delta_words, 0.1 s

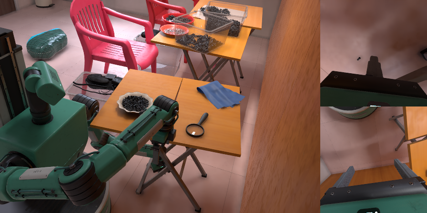R 54 783 794, 0 100 0, 36 0 93, 110. L 90 1391 1200, 8 99 9, -91 11 -41, 0. Camera 1453, 4 58 81, 100 -6 0

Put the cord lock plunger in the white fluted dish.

R down 1 tipaway 0 L right 1 down 1 away 2 tipaway 1 cw 1 open 1
